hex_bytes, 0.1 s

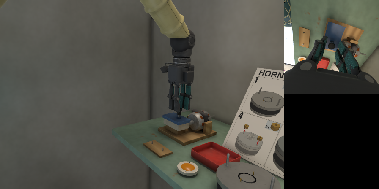R 138 242 768, 0 100 0, 85 0 53, 36. Camera 367, 0 26 97, 100 0 0

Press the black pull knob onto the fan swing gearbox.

8007D777D800800800956
